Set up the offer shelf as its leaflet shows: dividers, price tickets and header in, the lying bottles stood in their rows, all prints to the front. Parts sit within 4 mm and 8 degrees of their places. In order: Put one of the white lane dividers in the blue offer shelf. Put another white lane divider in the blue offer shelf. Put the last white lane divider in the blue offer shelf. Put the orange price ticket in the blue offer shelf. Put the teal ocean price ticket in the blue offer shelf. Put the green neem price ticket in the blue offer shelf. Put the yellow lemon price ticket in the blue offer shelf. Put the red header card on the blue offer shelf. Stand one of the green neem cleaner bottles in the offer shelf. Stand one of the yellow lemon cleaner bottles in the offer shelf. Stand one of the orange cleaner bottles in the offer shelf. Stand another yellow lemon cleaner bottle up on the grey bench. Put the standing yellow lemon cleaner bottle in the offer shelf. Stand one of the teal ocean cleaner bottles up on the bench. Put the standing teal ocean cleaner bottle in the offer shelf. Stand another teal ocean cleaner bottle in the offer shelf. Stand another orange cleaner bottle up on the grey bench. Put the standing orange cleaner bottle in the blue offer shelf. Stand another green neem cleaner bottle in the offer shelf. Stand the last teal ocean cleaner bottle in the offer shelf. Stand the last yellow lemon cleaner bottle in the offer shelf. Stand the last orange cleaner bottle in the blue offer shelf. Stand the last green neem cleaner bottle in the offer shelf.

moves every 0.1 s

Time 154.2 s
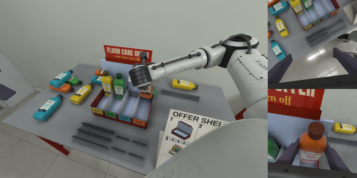C544 R518597365520565573596501473070e575538328 L418543298515597521579500439128e381513223 E470543

R499528499500499500500
R500526500
R500521500
R500515499
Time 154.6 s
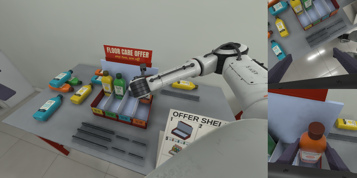C544 R517609365519565573596501473070e574544328 L418543298515597521579500439128e381513223 E470543

R500508499
R500504499
hold
hold
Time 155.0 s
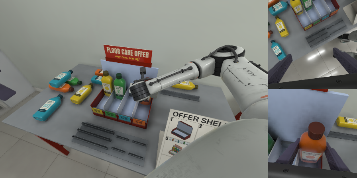C544 R517612365519565573596501473070e573545328 L418543298515597521579500439128e381513223 E470543

hold
hold
R500498500
R500497500
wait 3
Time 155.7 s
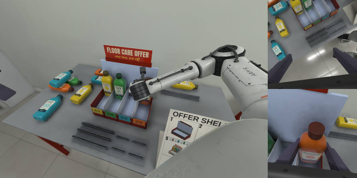C544 R517611365519565573596501473070e574545328 L418543298515597521579500439128e381513223 E470543

R499500498
R499501498
R500502498
R500503499
